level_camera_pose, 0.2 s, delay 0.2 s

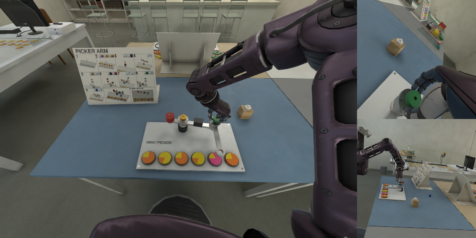R 158 384 318, 0 100 0, 100 0 -4, 31, tips 11 17 104, 20 61 105, 5 60 105, -9 36 47, -18 35 43. Base. Camera 512, 0 78 63, 100 0 0
R540596329500600500600500496031t500500500i500500500m500500500r500500500l500500500 B500500500

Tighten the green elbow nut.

R540596329500600500573500569035t501498500i500502500m500502500r500498505l500498505
